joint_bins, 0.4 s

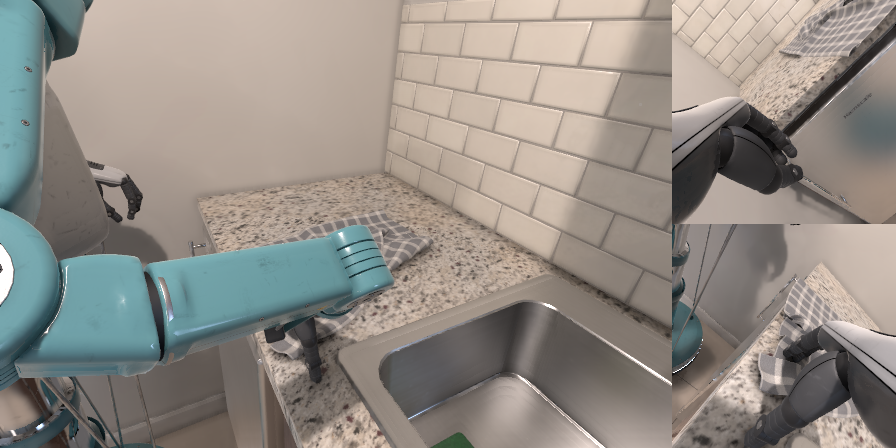R joints -49 25 47 105 87 -74 -87, 117 -469 924, 0 -1 -100, 71 71 -1, 96, tips 15 -7 124, 21 103 125, 4 108 124. L joints 2 27 -45 124 15 -56 6, 308 32 956, 12 -13 -98, -66 73 -18, 10, tips 15 -34 124, 21 -59 125, 4 -60 125. Torso joints 470. Camera -243 -619 1324, 85 25 -46, 30 -95 5

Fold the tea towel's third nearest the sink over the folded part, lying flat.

127 128 130 126 130 127 124 240 128 128 128 128 127 128 128 125 128 128 128 128 128 128 128 128 26 128 128 128 128 128 128 128 128 128 128
